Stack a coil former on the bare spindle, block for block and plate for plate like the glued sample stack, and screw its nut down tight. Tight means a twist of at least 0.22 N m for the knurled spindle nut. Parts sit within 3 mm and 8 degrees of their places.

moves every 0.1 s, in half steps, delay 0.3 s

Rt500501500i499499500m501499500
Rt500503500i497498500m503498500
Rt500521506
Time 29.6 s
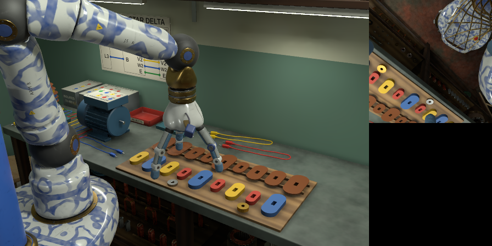C524 R494611445500600500408501538142t500418647i571541647m429541647e420525420

Rt500531507i497498500m503498500
Rt500531506
Rt500535500
Rt500537494
Rt500537490
Rt500534484
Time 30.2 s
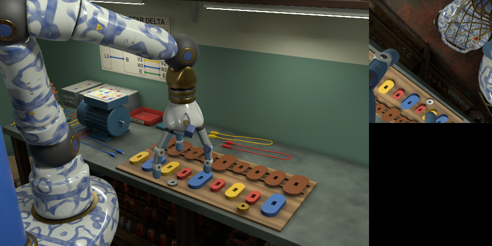C524 R494611445500600500408501538119t500451654i566538647m434538647e420525420

Rt500531478
Rt500528475
Rt500523473
Rt500517478
hold
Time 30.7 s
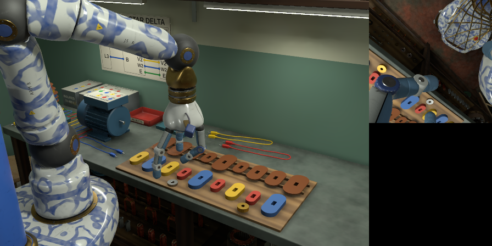C524 R494611445501600500408501538094t500511628i566538647m434538647e420525420

R500494500
R500480500t500501495e500482500
R500464500t500500496e500464500
R500454500t500499496e500454500
R500454500t500499496e500456500
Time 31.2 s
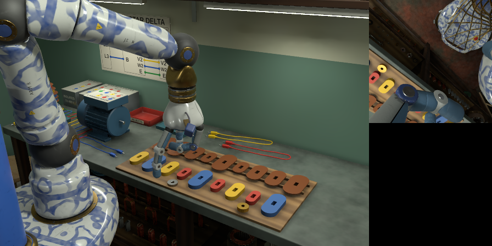C524 R494610445501600500408501538105t500528607i566538647m434538647e420525420

R500460500t500499497e500458500
R500472500t500500498e502464502
Rt500500499
hold
hold
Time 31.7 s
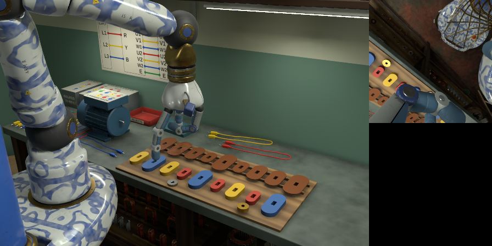C524 R494599445500600500408501538104t500528600i566538647m434538647e420513420

Rt500500501
hold
B502502498
Rt500500502 B509508490
Rt500500501 B519517477
Rt500500498 B530526464
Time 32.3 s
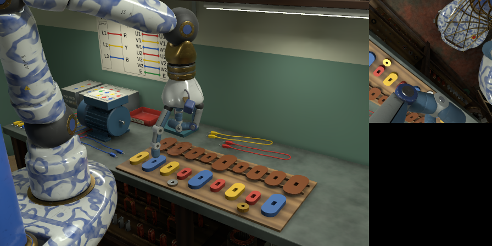C524 R494599445500600500408501538104t500528600i566538647m434538647e420512420

B539533455
B543536450
Rt500499499 B544537449
B542535452
B536530459
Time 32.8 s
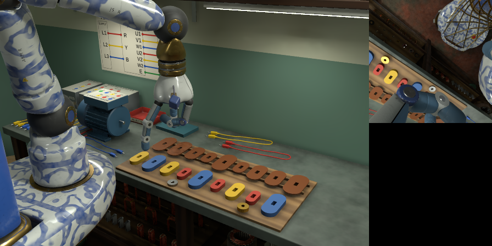C524 R488599454500600500413501549104t500528599i566538647m434538647e413512435

B526522469
Rt500501501 B514513482
hold
hold
Rt500501502
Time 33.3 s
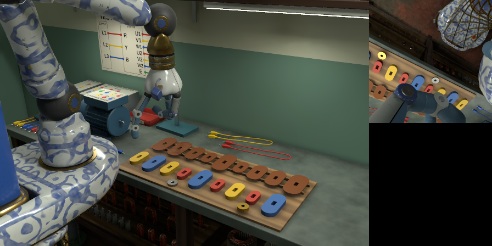C524 R483599466500600499421501561104t500527599i566538647m434538647e405512461

hold
Rt500500501
Rt500499498
Rt500499497
hold
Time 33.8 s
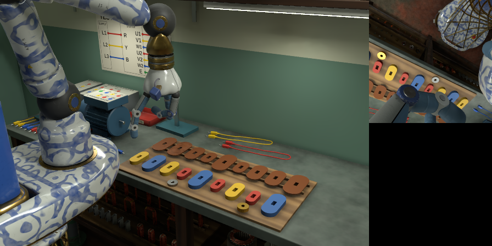C524 R482599465500600500421501561105t500528601i566538647m434538647e405512461

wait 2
R500490500
R501482504t500500501
R504486518500506500500
R510500535500514502500
R513514543502524502500t500500502
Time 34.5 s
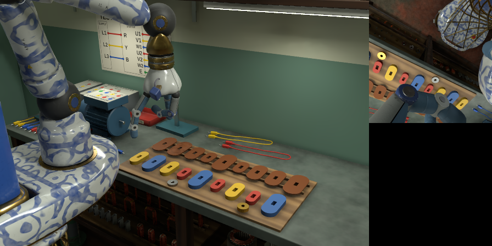C524 R483597465501600500421501561104t500527598i566538647m434538647e404512461

R511526539502532502500
R508528531502536504500t500501502
R507524527504538503500
R509522525504538501500t500500498
R507522523504538501500t500499497
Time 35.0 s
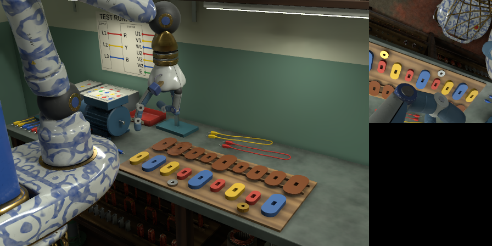C524 R485600474499600500435499576104t500527601i566538647m434538647e410509470

R505522524504538501500
R507522523504536499500
R507522523504538499500
R507522523504538501500
R507522523504536501500
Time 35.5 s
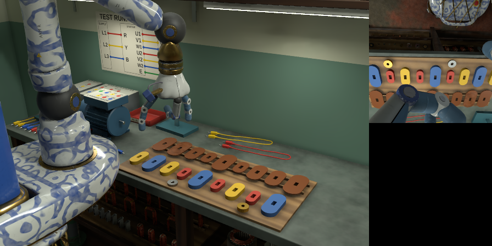C524 R487606480498600504462495592104t500527599i566538647m434538647e415506479

R507522523504538499500t500500501
R505522522504538499500
R507522521504538499500t500501502
R507522523504536499500
R507522523504538499500t500501502
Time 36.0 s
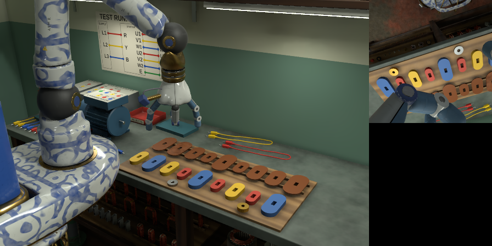C524 R488612487499600508495492600104t500527599i566538647m434538647e421505494

R505522522504538498500t500500501
R505522522504538498500t500499498
R505522524504536498500t500499497
R507522523504536498500
R507522523504538498500
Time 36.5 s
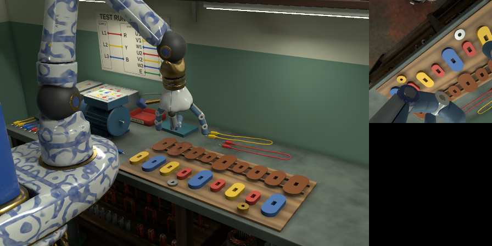C524 R490619494504599511533488594105t500528601i566538647m434538647e426507506

R505520522504536498500
R502512514504522498500
hold
R500500500500500500500t500500501
hold
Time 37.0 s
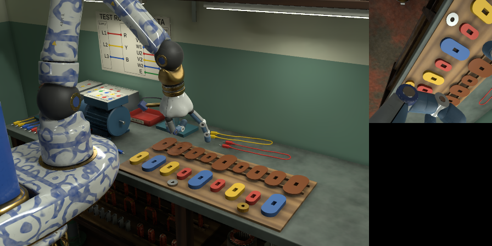C524 R492624499509599512560485579104t500527598i566538647m434538647e428508512

Rt500501502
R502500500500502500500
R503508508502516500500t500501502
R504518520502530498500t500500501
R505522524502536498500t500499498e506510531
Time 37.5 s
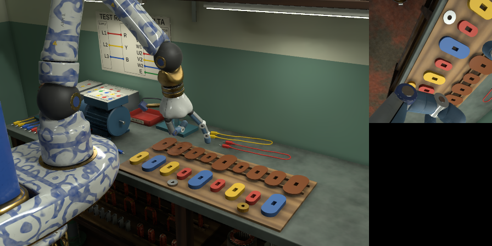C524 R492625500510599512562485577104t500528600i566538647m434538647e428508512

R505522524503538496500t500499497e506510535
R507522523503538496500e504510532
R505522524501538496500
R505522524501538496500
R505522526501536496500
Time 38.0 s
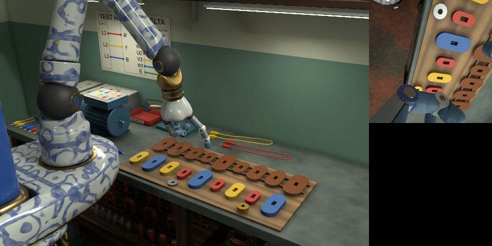C524 R494629505515598510581481555104t500527599i566538647m434538647e430511521

R507522523501536496500t500500501
R507522523501538496500
R505522524501538496500
R505522524501538496500t500500502
R505522524501538496500e497528553
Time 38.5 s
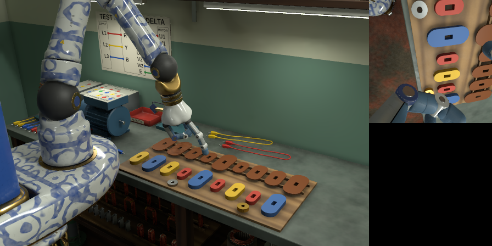C524 R495636511521598505595478524104t500527599i566538647m434538647e431515530

R507522525499536496500t500501502e493532555
R507522525499536496500e493534553
R507524523499536496500t500500498e491538554
R505524524499538496500t500499497e489542556
R505524524499538494500e487546554
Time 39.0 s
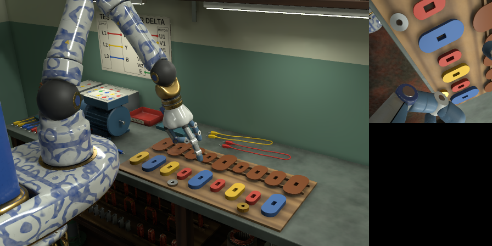C524 R497642518525597497596475490105t500528602i566538647m434538647e430523544

R507524523499536494500e485550554
R507528523499536496500
R507532525498532498500
R507536525498528498500
R507542521500520498500t500500501
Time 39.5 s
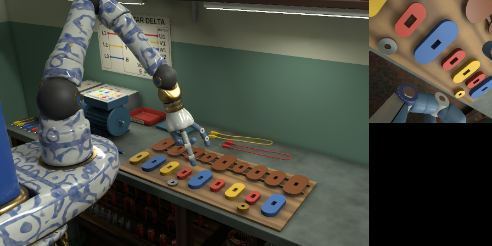C524 R499648523526596488588471461104t500527599i566538647m434538647e427533556

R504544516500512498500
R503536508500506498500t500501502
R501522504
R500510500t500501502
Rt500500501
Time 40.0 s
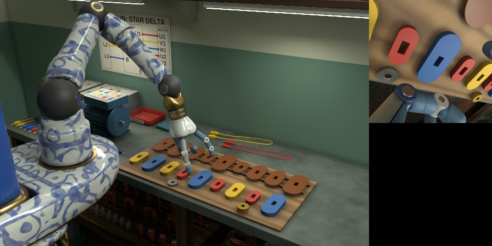C524 R500658529524595481576469443104t500527599i566538647m434538647e427547566

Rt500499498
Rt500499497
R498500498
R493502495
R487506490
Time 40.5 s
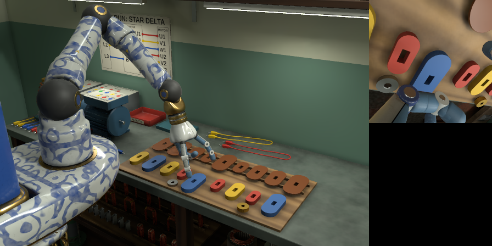C524 R500662529525595481576469442104t500528600i566538647m434538647e428549567

R478512485500498500500e503494496
R471516481502496500500e507492493
R476514483t500500501e507492493
R484510488
R493504495t500501502
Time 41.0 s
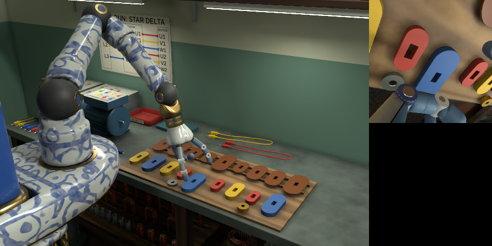C524 R496664526525595482576469443104t500527599i566538647m434538647e429547566

hold
Rt500501502
Rt500500501
Rt500499498i502501500m498501500
Rt500499497
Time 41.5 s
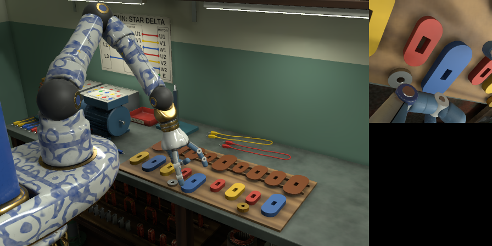C524 R494665525525595482576469443105t500528601i566538647m434538647e430547565

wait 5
Rt500500501
hold
Rt500500502
Rt500501502
hold
hold
R500508500t500499498
R500518500498498502500t500499497
R500526500
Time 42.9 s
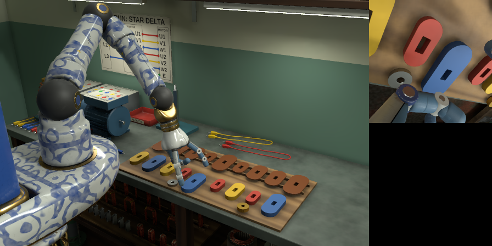C524 R494665525525595482576469443108t500528601i568539647m432539647e430547565

R500532500
R500526500
R502518500
R500508502t500500501
hold
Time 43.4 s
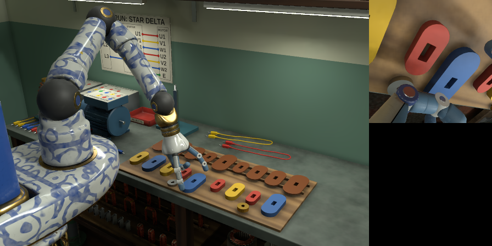C524 R494671525524595482577470444107t500527598i568539647m432539647e432551567

hold
Rt500500502
Ri496498500m504498500
Rt500501502i493497501m507497501
Ri493497501m507496501
Rt500500498i493496500m507496500
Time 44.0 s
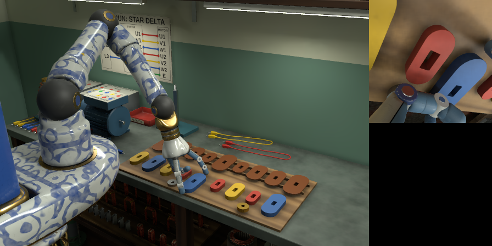C524 R494673525524595482577470444107t500527600i568539647m432539647e433553568

Rt500499497i494496500m506496500
Ri494496499m506497499
Ri492496500m508497500
Ri489497500m511497500
Ri485497500m515497500
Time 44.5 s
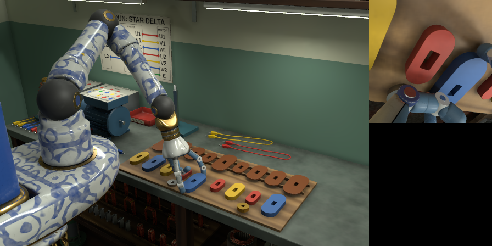C524 R494673525524595482577470444095t500528599i560534647m440533647e433553568

Ri483498501m517497501
Rt500500501
hold
hold
R500490498
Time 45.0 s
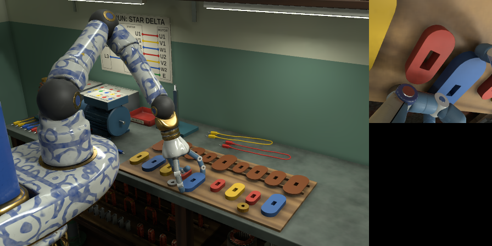C524 R494673525524595482577470444092t500527599i559532646m441532646e433553568

R500478502
R500462514500498500500
R498450531500494500500
R497442553500486500500e435470496
R495442573498476500500e421478500
R494446579498468498500e427478495
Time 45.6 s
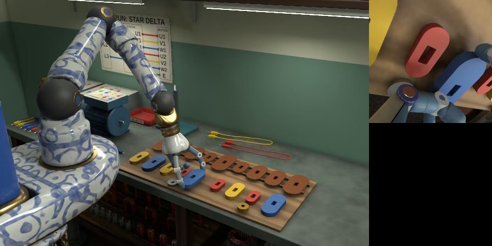C524 R494667527525595482578470445092t500527600i559532646m441532646e429546565

R494452579500464498500
R494454579500462500500
R494454577500462500500
R496452577500462498500
R496452577500462498500
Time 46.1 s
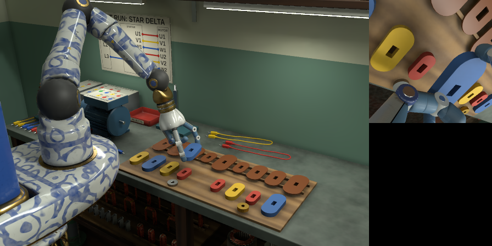C524 R492653546529595489589469467092t500527599i559532646m441532646e411540563

R496454579500462498500
R496456579502462500500e478486485
R496456579502462500500e484488486
R494456579500462498500
R494458581500462498500
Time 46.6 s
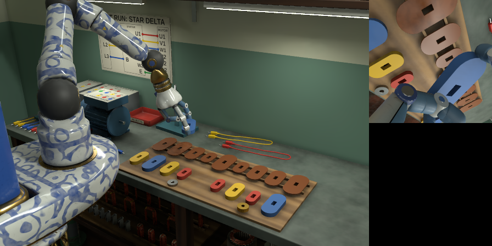C524 R491641565532595498595468497092t500527599i559532646m441532646e404535559

R496460581502462498500
R496464583502462500500
R497466585502462500500
R497468585502462500500
R495470587502460500500
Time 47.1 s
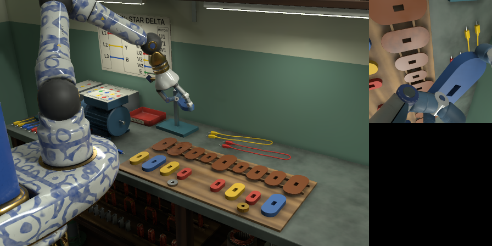C524 R489629589532594511588466533092t500527599i559532646m441532646e402532556

R495474587504462499500e519508510
R495478587504464499500
R495482587502470500500
R496488581502478500500
R497492569504488499500
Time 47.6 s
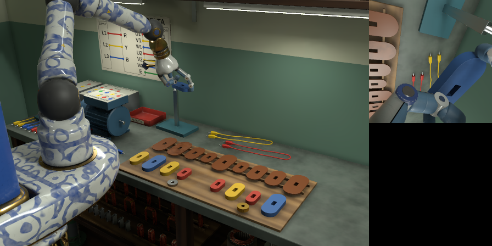C524 R488621613527594521572466561092t500527599i559532646m441532646e408534558

R497496555
R497498537502498500500
R499498524
R500500512
hold
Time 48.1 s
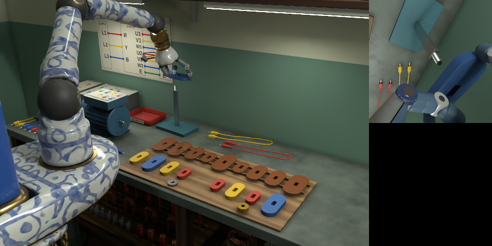C524 R487619630524594525562465570092t500527600i559532646m441532646e412540563

hold
hold
R495502489500498500500
R487508479502496500500
R485510474502496500500
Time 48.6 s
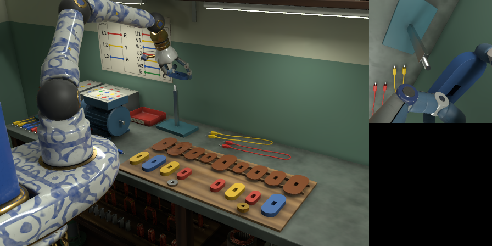C524 R486619634524594526562465570092t500527599i559532646m441532646e412542564

R485512476500496500500
R490516485
R495516495
R500514500
R500512500
